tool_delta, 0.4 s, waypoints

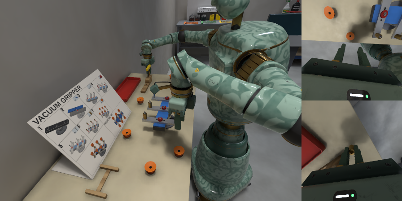R -52 524 1201, 0 100 1, 62 0 78, 16. L 76 384 429, 0 100 1, 41 -1 91, 38. Base. Camera 566, -4 55 83, 100 7 0

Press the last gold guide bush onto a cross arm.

R492461371500500499484 L500500500
